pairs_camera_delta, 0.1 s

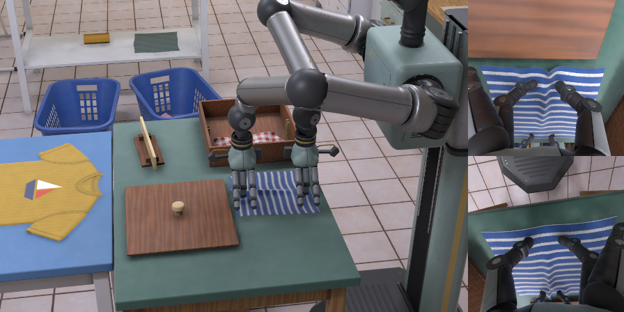R 198 86 2138, 0 85 53, 8 53 -85, 40, tips 0 -30 145, 23 102 130, 0 28 146, -23 103 129. L 23 94 2124, 1 85 53, -9 -52 85, 28, tips 0 24 145, 23 -103 129, 0 -22 147, -23 -103 129. Base. Camera 1191, -1 -86 -51

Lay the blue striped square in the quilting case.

R: position x=+0 y=+3 z=+1 grip=+1 thumb thumb_x=+0 thumb_y=+0 thumb_z=+0 index index_x=+0 index_y=+0 index_z=+0 middle middle_x=+0 middle_y=+1 middle_z=+1 ring ring_x=+0 ring_y=+1 ring_z=+0 | L: position x=+0 y=+3 z=+1 rotation rx=+0.0 ry=+0.0 rz=+0.0 grip=+1 thumb thumb_x=+0 thumb_y=+0 thumb_z=+0 index index_x=+0 index_y=+0 index_z=+0 middle middle_x=+0 middle_y=+0 middle_z=+0 ring ring_x=+0 ring_y=+0 ring_z=+0 | base forward=+0 left=+0 turn_left=+0.0
